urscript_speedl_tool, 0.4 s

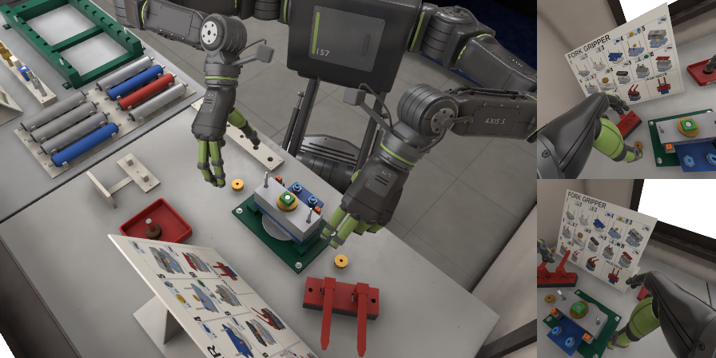R -52 594 468, 36 90 -25, -57 0 -82, 96, tips 15 -12 123, 24 106 124, 7 106 126, -10 40 66, -22 39 60. L 131 592 345, -20 98 8, 48 2 88, 73, tips 15 -2 125, 24 -91 125, 6 -91 125, -10 -40 66, -22 -39 59. Base. Camera 757, 1 81 58, 100 -1 0

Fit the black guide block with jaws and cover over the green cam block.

speedl(in_tool([0.171, 0.106, 0.092, 0.21, 0.00, -0.44]), a=5) # right
rq_move(0) # right
set_thumb([0.000, 0.000, 0.000]) # right
set_index([0.000, 0.000, 0.000]) # right
set_middle([0.000, 0.000, 0.000]) # right
set_ring([0.000, 0.000, 0.000]) # right
set_little([0.000, 0.000, 0.000]) # right
speedl(in_tool([-0.215, -0.055, -0.038, 0.13, 0.40, -0.53]), a=5) # left
rq_move(60) # left
set_thumb([0.000, 0.000, 0.000]) # left
set_index([0.000, 0.000, 0.000]) # left
set_middle([0.000, 0.000, 0.000]) # left
set_ring([0.000, 0.000, 0.000]) # left
set_little([0.000, 0.000, 0.000]) # left
set_base([0.000, 0.000, 0.000])
